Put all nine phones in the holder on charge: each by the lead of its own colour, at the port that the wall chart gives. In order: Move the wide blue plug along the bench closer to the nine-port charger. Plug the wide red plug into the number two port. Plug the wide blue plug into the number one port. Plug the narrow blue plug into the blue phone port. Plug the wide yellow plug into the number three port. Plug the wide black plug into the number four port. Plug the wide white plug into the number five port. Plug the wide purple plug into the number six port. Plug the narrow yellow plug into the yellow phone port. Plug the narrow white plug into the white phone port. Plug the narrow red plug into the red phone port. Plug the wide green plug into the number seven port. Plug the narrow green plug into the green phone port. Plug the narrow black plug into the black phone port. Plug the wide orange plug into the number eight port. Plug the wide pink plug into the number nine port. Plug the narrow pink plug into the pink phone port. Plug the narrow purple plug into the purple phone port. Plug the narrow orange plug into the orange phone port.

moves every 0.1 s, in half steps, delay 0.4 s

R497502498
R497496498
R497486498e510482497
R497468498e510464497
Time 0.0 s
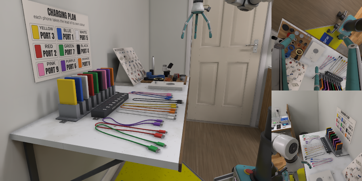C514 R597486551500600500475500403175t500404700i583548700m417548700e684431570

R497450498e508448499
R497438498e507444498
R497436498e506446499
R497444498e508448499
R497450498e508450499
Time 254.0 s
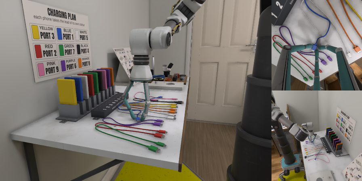C514 R504566408498600494600502495019t500475697i510507698m491506700e559461481

hold
R502500501t500499500
R502490501
R503478500
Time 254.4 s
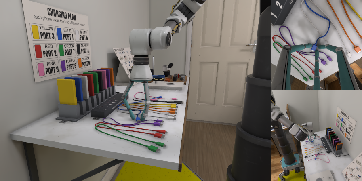C514 R504566408498600494600502495020t500472699i510505700m491506700e559461481

R502462501
R502456501500508500500
R502464501500544500500
R504482501501586498500
R506496499501618498500
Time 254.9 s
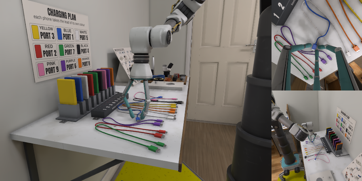C514 R504561408498600494600502495021t500471699i509505700m491506700e559460482

R504502501500630500500
R503502500502634501500
R503502500502634501500
R501502498500634500500
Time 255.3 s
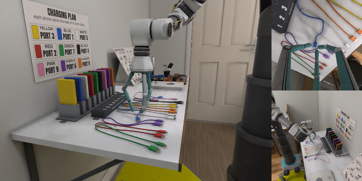C514 R504558408496600496585501448021t500471699i509505700m491506700e562463482

R501502498500632500500
R502502501500632500500
R503502500502632501500
R503502500502634501500
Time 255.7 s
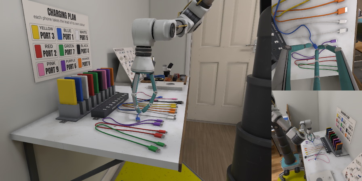C514 R504558408494600500522502403021t500471699i509505700m491506700e568472477

R501502498502634501500e520548443
R500502500502634501500
R499500502502634501500
R502502501500632500500
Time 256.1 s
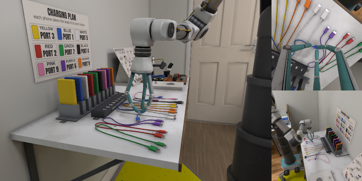C514 R504558408496600505446502416021t500471699i509505700m491506700e574481469

R502500501500632500500
R502502501500632500500
R502502501502634501500
R502502501502634501500
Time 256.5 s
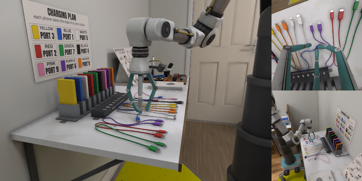C514 R504558408500600506405502470021t500471699i509505700m491506700e578489458

R502502504502632501500e519530414
R502502504502632501500
R501502508500628500500
R495502524497604498500
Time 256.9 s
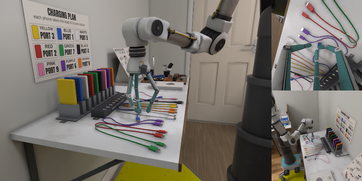C514 R504558408505600503417502556021t500471699i509505700m491506700e584496444

R486502542494574498500
R486502539494540498500
R492502524
hold
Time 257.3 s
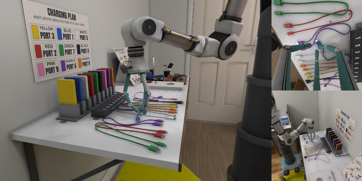C514 R504558409507600499468503595021t500471699i509505700m491506700e588500430

hold
hold
Rt500487500i502501500m498501500
hold
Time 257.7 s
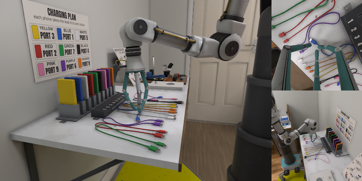C514 R502558414507600495485506599021t500471699i509505700m491506700e587500428

hold
hold
Rt500499500
hold
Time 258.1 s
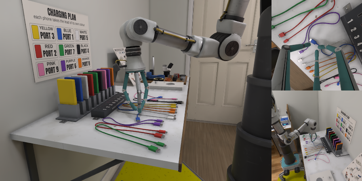C514 R501558414507600495485506599031t500459699i511506700m489507700e587500428

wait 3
R497520500500498500500e492498507
R496538499500496500500e490496507
R496540499
R497530500
R500518500
R502514501
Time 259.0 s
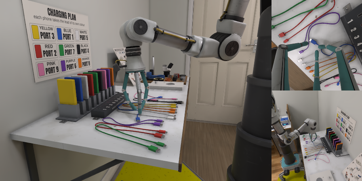C514 R501560414507600495484506598032t500458699i511506700m489507700e586500429

R503512500
R503512500
R503510500
R503508500
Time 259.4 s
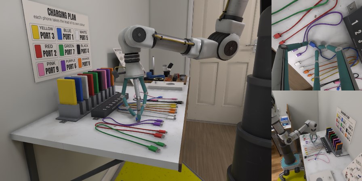C514 R500564413507600495483506598032t500458699i511506700m489507700e586500429

hold
Rt500500501i502501501
Ri503501501
Ri504502501
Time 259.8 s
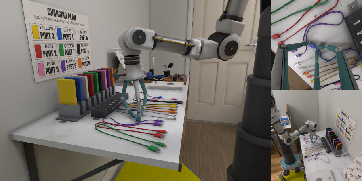C514 R500566413507600495483506598032t500458699i511506699m489507700e586500429

Ri505502502
Ri497497502m505497500
Rt500501499i492494502
Rt500501498i492493502
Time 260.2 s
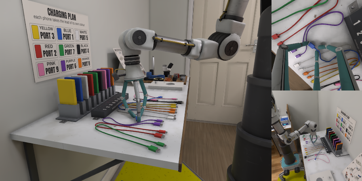C514 R500566413507600495483506598032t500458700i511507699m489507700e586500429

Rt500500499i490493501
Ri494496499
Ri497498498
Rt500500501i502502497
Ri508506498m503500499
